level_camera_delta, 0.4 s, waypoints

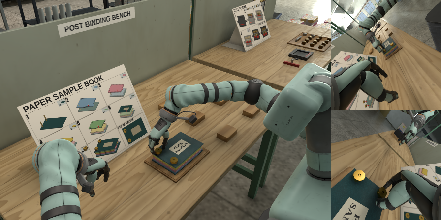R -17 649 735, 1 100 2, -78 2 -63, 19, tips 12 17 105, 13 61 105, 6 36 62. L -173 582 511, 0 100 1, -44 0 -90, 29, tips 12 -11 105, 13 -67 105, 5 -37 62. Base. Camera 711, 1 55 84, 100 -1 0

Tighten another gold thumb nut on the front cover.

R500501498498424500501t500500500i500500500m500501499 L500500500500500500501t500500500i500500500m500500499 B500500500
